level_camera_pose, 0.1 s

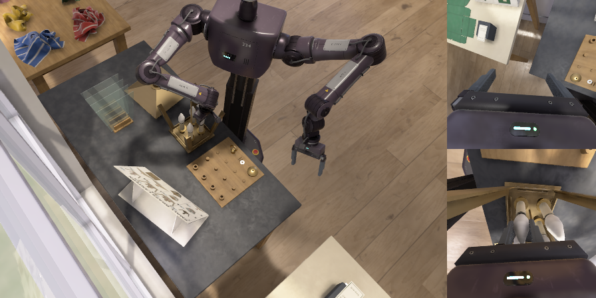R -9 1582 1022, -15 98 13, -65 0 -76, 31. L 429 1328 647, 7 88 -46, -76 35 55, 110. Base. Camera 1725, 6 88 48, 100 -7 0
R498895505485598513435500424031 L607832412507588454424535555110 B500500500

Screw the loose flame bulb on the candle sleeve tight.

R498895506489598516417500445045
